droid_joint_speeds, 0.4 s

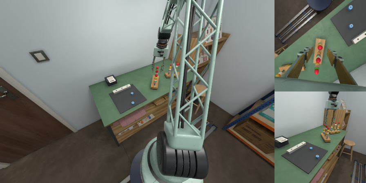R joints 37 34 103 0 43 8, 635 -453 246, 0 0 -100, 71 71 0, 67. Torso joints 155. Camera 48 167 785, 59 -37 -72, -54 -84 0

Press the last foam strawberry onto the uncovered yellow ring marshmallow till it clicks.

[-0.05, -0.08, -0.03, -0.03, 0.09, 0.21, 0.45, 0.000]
